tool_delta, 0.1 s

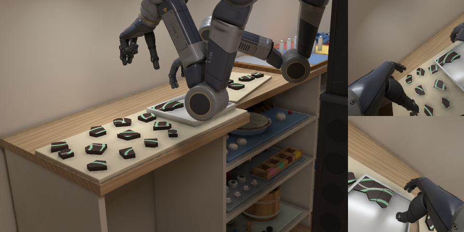R 16 452 1566, 0 100 0, -69 0 73, 67, tips 15 6 125, 24 87 125, 6 88 125, -10 40 66, -21 39 59. L -103 299 1292, 0 100 0, 74 0 -67, 96, tips 15 12 123, 23 -106 124, 6 -106 125, -10 -40 66, -21 -39 60. Base. Camera 532, -1 34 94, 100 4 0

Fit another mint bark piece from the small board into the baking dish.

R454505492500500500495t500502500i500498500m500498500r500500501l500500500 L500500500500500500500t500500500i500500500m500500500r500500501l501500501 B500500500
